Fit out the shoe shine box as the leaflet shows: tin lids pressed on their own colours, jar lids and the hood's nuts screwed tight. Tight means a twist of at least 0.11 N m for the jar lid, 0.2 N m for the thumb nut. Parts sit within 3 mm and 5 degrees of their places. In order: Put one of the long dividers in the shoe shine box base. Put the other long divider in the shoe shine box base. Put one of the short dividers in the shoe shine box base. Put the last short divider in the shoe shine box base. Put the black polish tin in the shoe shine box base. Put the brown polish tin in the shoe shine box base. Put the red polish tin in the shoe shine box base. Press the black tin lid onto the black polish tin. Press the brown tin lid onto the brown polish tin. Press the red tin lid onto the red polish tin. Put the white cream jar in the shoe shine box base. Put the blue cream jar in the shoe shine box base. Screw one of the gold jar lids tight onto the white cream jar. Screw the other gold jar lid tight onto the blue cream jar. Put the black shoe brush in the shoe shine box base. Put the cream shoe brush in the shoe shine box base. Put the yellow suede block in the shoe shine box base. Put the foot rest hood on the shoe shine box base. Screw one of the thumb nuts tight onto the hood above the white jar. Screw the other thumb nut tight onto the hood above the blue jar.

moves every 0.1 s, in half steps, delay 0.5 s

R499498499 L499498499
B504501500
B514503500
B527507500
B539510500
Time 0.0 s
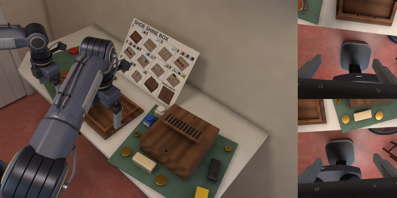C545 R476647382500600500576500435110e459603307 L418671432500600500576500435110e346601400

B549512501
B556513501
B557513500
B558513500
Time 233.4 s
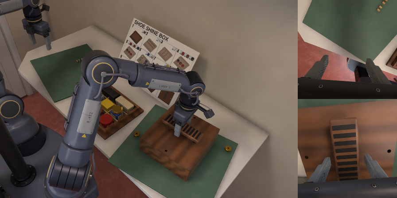C545 R546695412500600499441500419072e474610394 L384674508500600500590500457080e353602438

R499500499500500500460
R499500499500500500460
R500498497
hold
R500498497500500500460
R499500499500500500460
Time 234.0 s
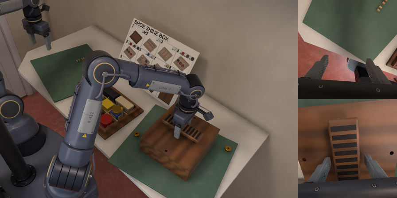C545 R546698412500600499441500419072e474611394 L384674508500600500590500457080e353602438

R499500499500500500490
R499500499500500500490
R499500499500500500490
hold
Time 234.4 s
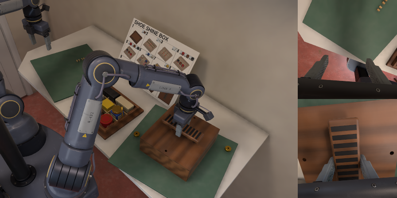C545 R546697412500600499441500419050e474611394 L384674508500600500590500457080e353602438

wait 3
R499480499
R494458500500498500500
R483434505501492499500e476482484
R469420514503484500500
R450422526500474500500
R436430537500468500500
R429442544500466500500
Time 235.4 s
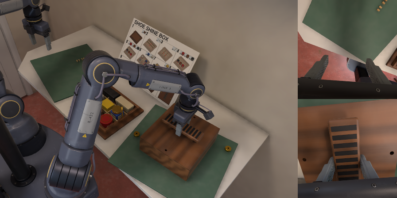C545 R546695412500600499441499419050e474611394 L384674508500600500590500457080e353602438

R429450544500464500500
R427460543501464501500e462488481
R427466540501464501500
R429468539500464500500
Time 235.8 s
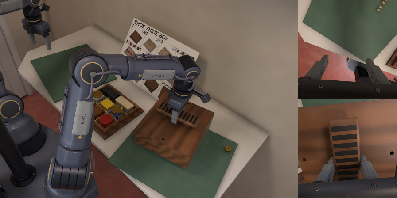C545 R537680416500600499454499411050e467606389 L384674508500600500590500457080e352601438

R432470539500466500500
R432474539501466501500
R427480537501464501500
R429484536500464500500
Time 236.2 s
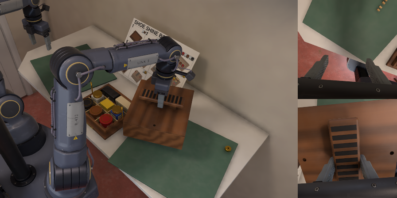C545 R521670426500600499480499402050e458602383 L384674508500600500590500457080e353601438

R430484534500466500500e475500500
R432488533500466500500e475502502
R430492534500464500500
R430492537500464500500
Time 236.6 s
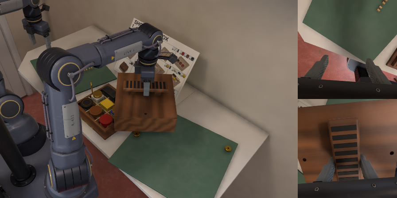C545 R506665435500600500508499400050e452600379 L384674508500600500590500457080e353601438

R432490539501464501500
R433494537501464501500
R434498536500466500500
R437504533500470500500
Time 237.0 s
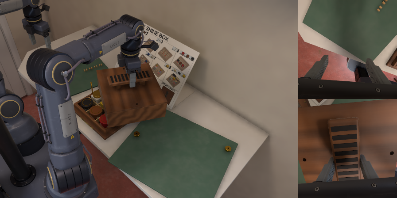C545 R490663443501600499535499406050e447600379 L384674508500600500590500457080e353601438

R446510530501474499500
R462518521501480499500e481508515
R479524510500488500500e484508513
R490522501
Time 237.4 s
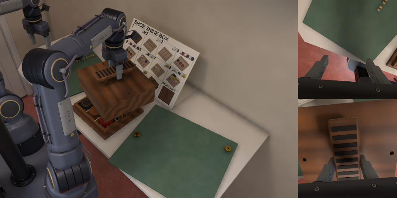C545 R475663452501600499560499420050e443601380 L384674508500600500590500457080e353601438

R497516497
R500506497
R500500497500498500500
hold
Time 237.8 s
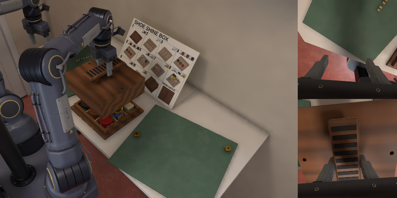C545 R465666458502600500573499432050e439603384 L384674508500600500590500457080e353601438

hold
R503496497501502501500
R506500497
R503506497
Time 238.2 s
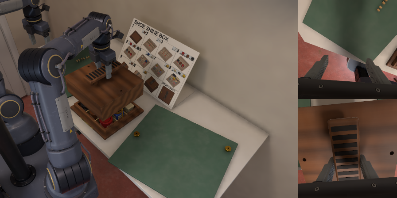C545 R464670459501600500574499432050e438604385 L384674508500600500590500457080e353601438

R499514499
R497522497
R499528496
R496534496
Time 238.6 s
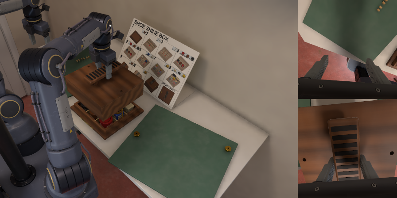C545 R464671459501600500574500433050e438604385 L384674508500600500590500457080e353601438

R496536496
R497536497
R499534496
R501528496
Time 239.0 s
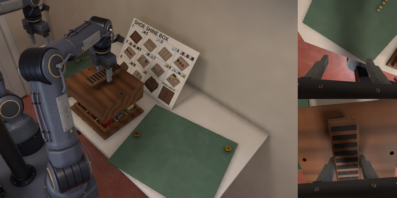C545 R464675459501600500574500433050e438604386 L384674508500600500590500457080e353601438

R503522497
R503516497
R501514496
R501510496
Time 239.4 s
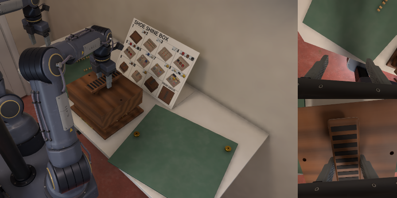C545 R463685459501600500574500433050e437605388 L384674508500600500590500457080e353601438

R501508496
R500506497
R500506497e491506508
Re491504508
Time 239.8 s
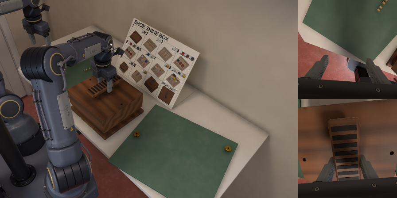C545 R464690459501600500574500432050e438606389 L384674508500600500590500457080e353601438

hold
hold
R500496497
hold
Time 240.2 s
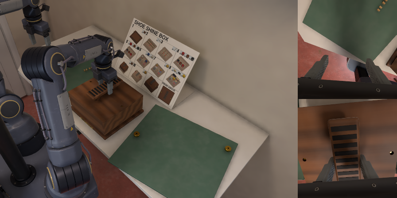C545 R464693459501600500574500433050e438606390 L384674508500600500590500457080e353601438

R500500497
R501506496
R501508496
R500506497
R501502499
hold
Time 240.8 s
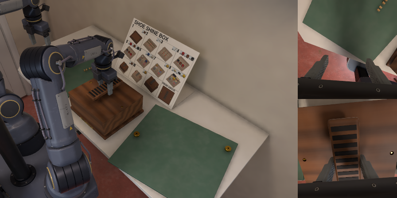C545 R464693459501600500574500432050e436607391 L384674508500600500590500457080e353601438

R500496497
hold
hold
hold
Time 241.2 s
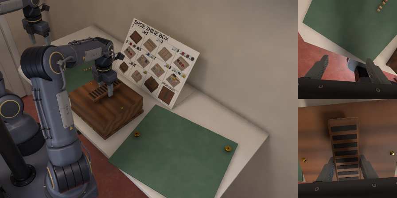C545 R464696459500600500574500433050e436607392 L384674508500600500590500457080e353601438

R500498497500500500520
hold
hold
hold
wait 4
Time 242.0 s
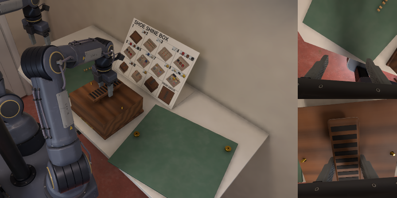C545 R464696459501600500574500432050e436607392 L384674508500600500590500457080e353601438

R501482496
R503462494500496500500
R514446486500484500500
R526442475500470500474
R539458460500452500500
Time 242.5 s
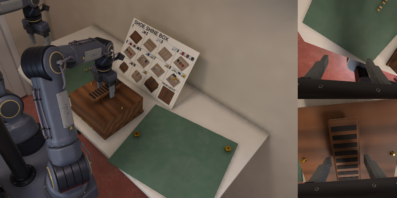C545 R464696459501600500574500433070e436607392 L384674508500600500590500457080e353601438

R546480447500434500500
R547498443500426500500
R547508443500426500500e546486455
R552514441499426499500
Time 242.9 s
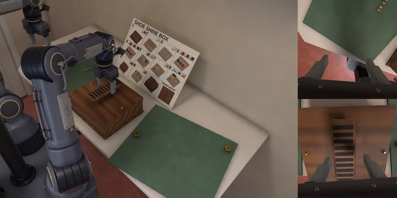C545 R466687457501600500579499439070e438605389 L384674508500600500590500457080e353601438

R552520441499426499500
R553526443500424500500
R552534444500426500500
R552544447500428500500
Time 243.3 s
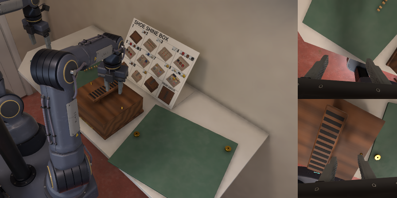C545 R476684447500600500599500484044e449600378 L384674508500600500590500457080e353601438

R549552450500432500500
R543558458500442500500
R534560467501454499500e520508517
R523558475500468497500
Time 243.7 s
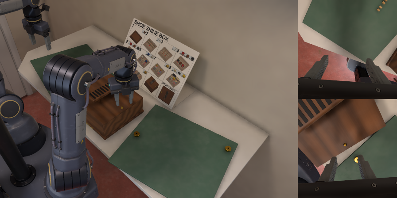C545 R488689435500600500592500540044e460598369 L384674508500600500590500457080e353601438

R513556482499478499500
R507550490500488500500
R503542494
R501530496
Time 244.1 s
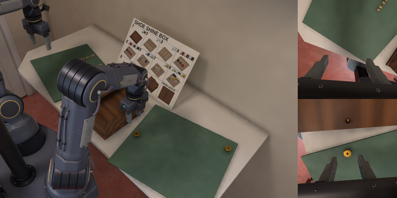C545 R498702425499600500563500577044e468599366 L384674508500600500590500457080e353601438

R500518497
R500508497
hold
hold
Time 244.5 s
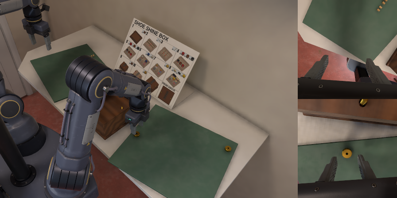C545 R501714422500600500552500586044e471601372 L384674508500600500590500457080e353601438

hold
R497504500
R494512500
R496518499500498500500
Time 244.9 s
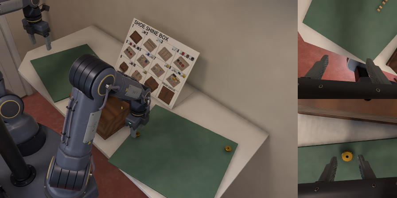C545 R501717422500600500552500586044e473602376 L384674508500600500590500457080e353601438

R499522496
R499518496
R497512497
hold
hold
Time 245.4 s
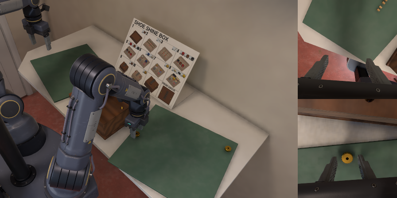C545 R501719422500600500552500586044e473603377 L384674508500600500590500457080e353601438

R501500499500500500460
R501500499500500500460
R500498497500500500460
R499498499501500499464
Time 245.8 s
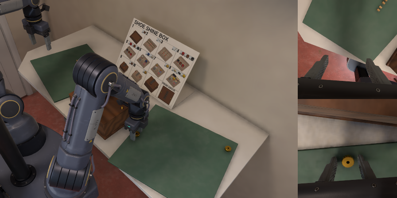C545 R500723422500600500551500586044e474604379 L384674508500600500590500457080e353601438

hold
hold
R500498497
hold
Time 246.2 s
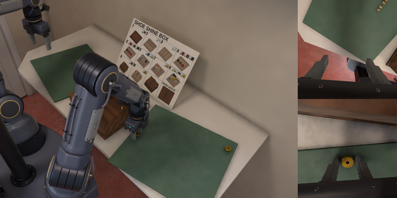C545 R501723422500600500551500586028e474604380 L384674508500600500590500457080e353601438

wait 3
R500480497
R499460499500498500500
R493442507500492500500
R484430515500482500500
R473420526500464500500e484488463
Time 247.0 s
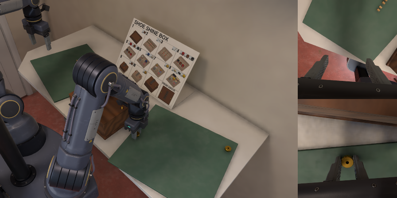C545 R500723422501600501551499586025e474604379 L384674508500600500590500457080e353601438

R460416536499450501500e485490470
R453426543499442501500e489496486
R450440549500438500500e492498500
R448450550500436500500e493500510
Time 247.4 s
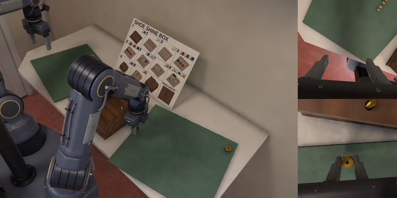C545 R499711424501600501545499589025e471601371 L384674508500600500590500457080e353601438

R448456547501436501500e494502517
R448462545501434501500
R451470542500436500500
R451474545500436500500
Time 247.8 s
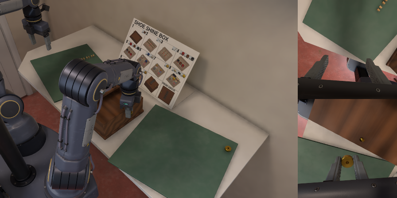C545 R491697432500600500510500599025e469600367 L384674508500600500590500457080e353601438

R448478547501436501500
R451482547501436501500
R451486547500436500500
R451488547500436500500
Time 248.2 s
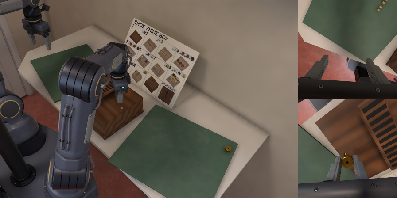C545 R478687444500600500456500590025e467600371 L384674508500600500590500457080e353601438

R451488547501436501500e487514544
R454490545501438501500
R450494543503438500500
R456498538501446499500e505520540
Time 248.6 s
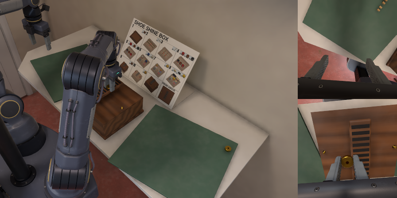C545 R468683454500600500422500563025e467601377 L384674508500600500590500457080e353601438

R460502533500452500500e528528543
R463506531500456500500e553542549
R464508529501458501500e569556556
R468510528501462501500e570568560
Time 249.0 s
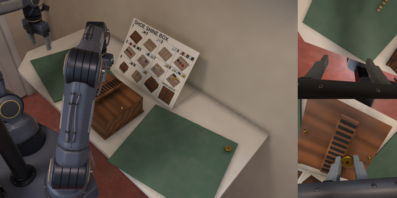C545 R456681466499600500401499513025e464606389 L384674508500600500590500457080e353601438

R477518522501472501500e553564552
R486526514501482501500e531546534
R490524504e515526519
R496518499
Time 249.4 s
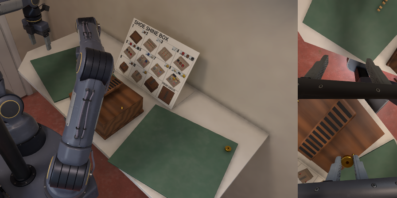C545 R449682472500600500402500482025e470611397 L384674508500600500590500457080e353601438

R499510496
hold
hold
hold
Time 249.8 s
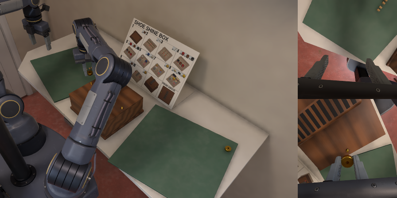C545 R444687477499600500407499464025e481624407 L384674508500600500590500457080e353601438

R503506500
R506514500
R504524499
R500528497
R499526496
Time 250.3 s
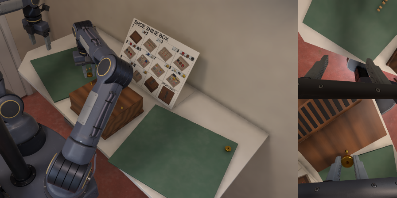C545 R444689477499600500407499464025e482625408 L384674508500600500590500457080e353601438

R499518496
R499512496
R500508497
R500506497
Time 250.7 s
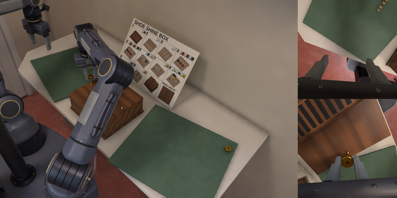C545 R445694478499600500407499464025e483627409 L384674508500600500590500457080e353601438

R499504499
R499502499
hold
hold
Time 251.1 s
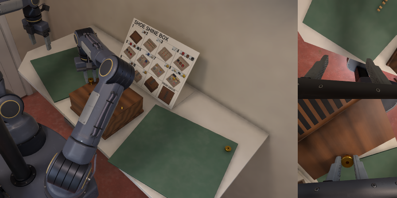C545 R444697477499600500407499464025e483627410 L384674508500600500590500457080e353601438

R500504497
R500508497500508500500
R500506497500548500500
R499502496501590501500
R499502496501610501500
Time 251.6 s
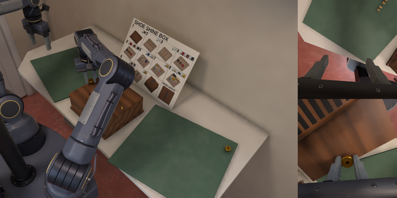C545 R444698477499600500407499464025e483628410 L384674508500600500590500457080e353601438

R499502496500614500500
R499502496500614500500
R500502497500614500500
R499502496500614500500
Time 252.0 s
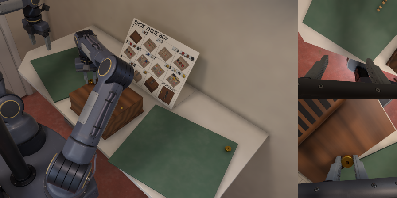C545 R444699477499600500401499488025e483627410 L384674508500600500590500457080e353601438

R499502496500614500500
R499502496500614500500
R499502496500614500500
R500504497500616500500
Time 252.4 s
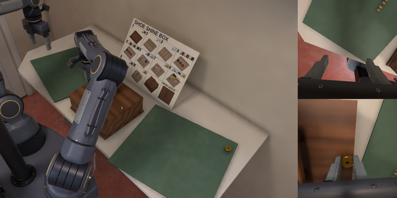C545 R444699477500600501425499567025e478622408 L384674508500600500590500457080e353601438

R500504497500616500500
R500504497500612500500
R500504497500612500500
R500504497501616501500
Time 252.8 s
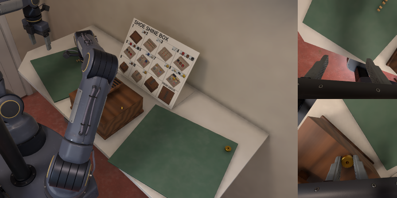C545 R444699477501600501501499600025e471619407 L384674508500600500590500457080e353601438

R500504497500616500500
R499502499500614500500
R499502499500612500500
R499502499500614500500
